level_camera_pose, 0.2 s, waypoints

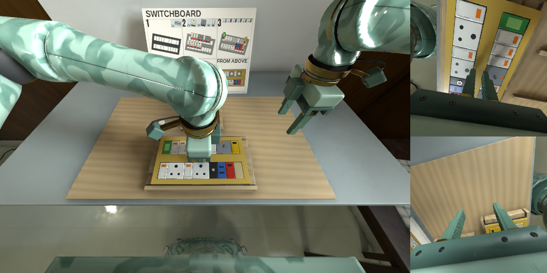R 220 270 248, 0 100 0, 0 0 -100, 60. L -12 333 176, 0 100 0, 0 0 100, 14. Base. Head 0 54. Camera 1198, 0 81 58, 100 0 0
R555568312500600500500500400060 L497583294500600500500500600014 B500500500 E500500

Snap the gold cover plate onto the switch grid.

L497583294500600500500500600000
